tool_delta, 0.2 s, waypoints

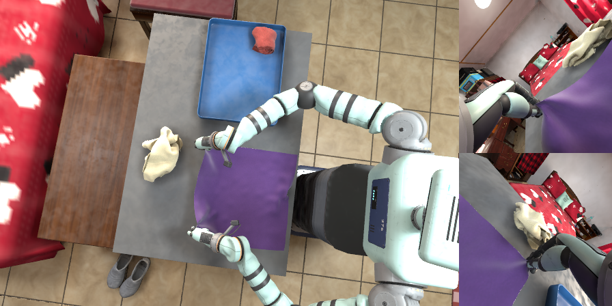R -95 1151 160, 0 100 0, -99 0 13, 0, tips 14 39 105, 19 44 106, 4 33 102. L -133 1151 -143, -41 91 8, 89 41 -21, 0, tips 10 -40 104, 19 -40 105, 3 -40 106. Base. Camera 2034, 0 99 12, 100 0 0

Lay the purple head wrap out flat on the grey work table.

R501510520499500500500t502529484i496477488m501495497 L498499522497500500500t507471484i496521488m501510494 B500500500
